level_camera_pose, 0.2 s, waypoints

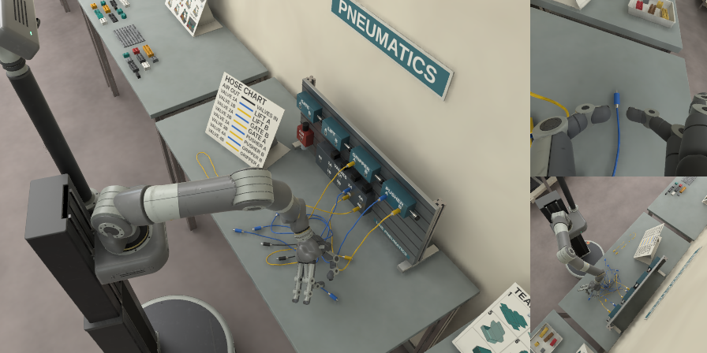R 176 1458 754, 41 69 -59, -73 -14 -67, 23, tips 0 -24 158, 30 122 159, 0 22 160, -30 122 159. Base. Camera 1515, -2 76 64, 100 2 0
R544865438541569441427486433023t500500500i500500500m500500500r500500500 B500500500

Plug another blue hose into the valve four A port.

R546868435542569441427486433023i500504496r500503497
